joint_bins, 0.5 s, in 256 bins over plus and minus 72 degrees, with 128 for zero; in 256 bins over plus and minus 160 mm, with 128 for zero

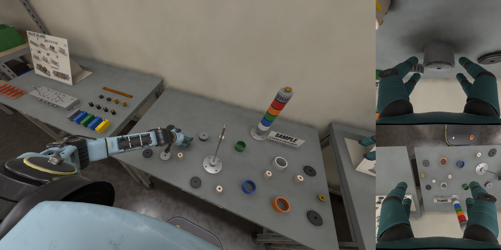R joints -18 122 33 107 122 -92 -59, 415 -324 448, 0 0 -100, 0 100 0, 112, tips 19 -66 131, 19 66 131, -19 66 131, -19 -66 131. L joints 21 50 -56 94 19 -34 -47, 527 236 39, 64 -17 -75, 26 97 0, 75, tips 19 46 131, 19 -45 131, -19 -45 131, -19 46 131. Torso joints 756. Base. Camera 123 31 710, 57 26 -78, 41 -91 0

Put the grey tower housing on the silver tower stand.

128 128 128 128 128 128 128 255 128 128 128 128 128 128 128 128 128 128 128 128 128 128 128 128 128 128 128 78 128 115 127 128 144 126 128 144 126 128 112 126 128 128 128 128
